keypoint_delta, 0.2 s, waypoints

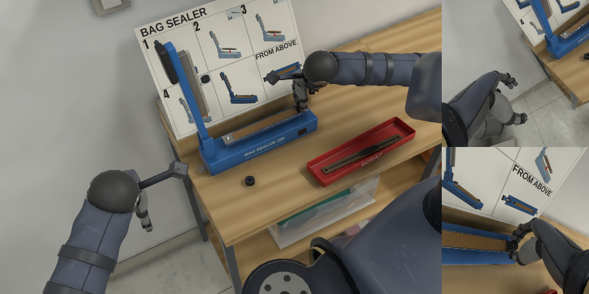R 128 720 776, -1 100 0, -4 0 100, 21, tips 14 29 124, 23 66 125, 7 66 125, -10 41 59, -21 40 54. L -237 627 412, 0 100 0, 41 0 -91, 70, tips 15 -5 124, 24 -89 125, 7 -89 125, -10 -40 66, -21 -39 60. Base. Camera 810, -9 74 66, 99 12 0

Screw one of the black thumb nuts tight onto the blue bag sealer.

R501500501515500496489501502t501498500i500503500m500503500r500500500l501500499 L501499500501501496497501504t500500500i500501500m500501500r500500500l500500499 B500500500
